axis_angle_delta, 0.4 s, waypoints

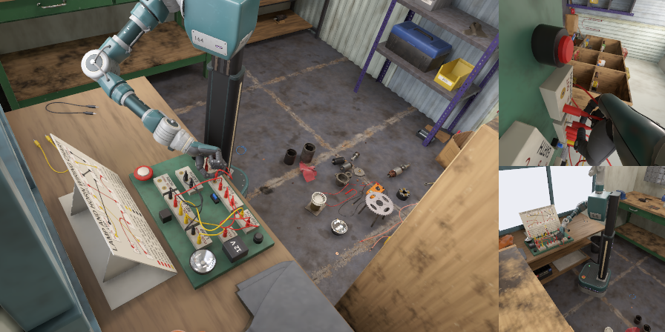R 397 232 851, 50 73 -47, -81 58 5, 0, tips 17 35 106, 20 56 108, 7 45 62, -10 43 56, -22 42 51. Base. Camera 1112 546 1791, -64 -19 -74, -43 89 14

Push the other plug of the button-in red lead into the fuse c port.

position: 0.2 0.0 0.0; rotation: 0.55 -0.80 0.23 0.1; gripper: 0.0; thumb: 0.2 0.9 -0.4; index: 0.1 -0.9 -0.5; middle: 0.0 0.0 0.0; ring: 0.0 0.0 0.0; little: 0.0 0.0 0.0
base: 0.0 0.0 0.0
